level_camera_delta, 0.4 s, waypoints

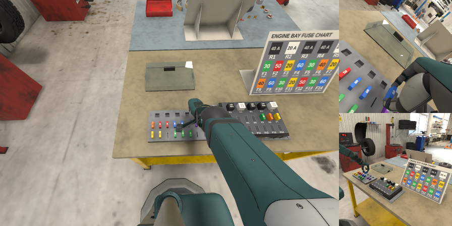R 94 514 255, 0 100 0, -4 0 100, 13, tips 15 26 124, 15 65 126, 6 44 68. Base. Head 88 62. Camera 613, 0 88 47, 100 0 0

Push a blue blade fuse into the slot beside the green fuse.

R500486504500500500487t501512497i501489497m500500497 B500500500
